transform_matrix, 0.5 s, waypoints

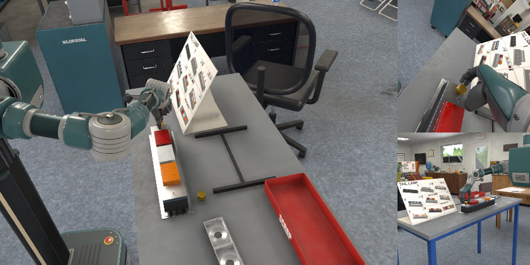R 470 136 92, 0 -1 -100, -3 100 -1, 38, tips 15 20 124, 24 74 126, 7 73 125, -10 40 65, -22 40 59. Base. Camera 569 -887 828, 4 78 -62, 99 -9 -5
matrix: -1.000 -0.031 0.001 0.470 -0.031 0.999 -0.014 0.136 0.000 -0.014 -1.000 0.092; gripper: 0.038; thumb: 0.015 0.020 0.124; index: 0.024 0.074 0.126; middle: 0.007 0.073 0.125; ring: -0.010 0.040 0.065; little: -0.022 0.040 0.059
base: 0.000 0.000 0.000

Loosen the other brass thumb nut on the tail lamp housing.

matrix: -0.781 0.625 -0.001 0.469 0.625 0.781 -0.008 0.136 -0.004 -0.007 -1.000 0.092; index: 0.024 0.074 0.125; ring: -0.010 0.040 0.066; little: -0.021 0.039 0.060
base: 0.000 0.000 0.001
